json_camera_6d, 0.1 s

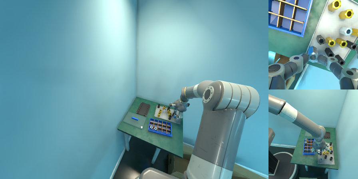R 397 231 846, 0 75 66, 3 -66 75, 18, tips 0 -22 175, 30 102 173, 0 20 178, -30 103 173. Base. Camera 1637, 0 -79 -62
{"arm": {"position": [0.397, 0.231, 0.846], "rotation": [-1.000, -0.016, 0.021, 0.026, -0.663, 0.748], "gripper": 0.018, "thumb": [0.000, -0.022, 0.175], "index": [0.030, 0.102, 0.173], "middle": [0.000, 0.020, 0.178], "ring": [-0.030, 0.103, 0.173]}, "base": [0.000, 0.000, 0.000]}

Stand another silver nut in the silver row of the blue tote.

{"arm": {"position": [0.348, 0.249, 0.818], "rotation": [-0.998, -0.037, 0.049, 0.061, -0.656, 0.752], "gripper": 0.003, "thumb": [0.000, -0.010, 0.171], "index": [0.030, 0.097, 0.176], "middle": [0.000, 0.001, 0.170], "ring": [-0.030, 0.100, 0.175]}, "base": [0.000, 0.000, 0.000]}
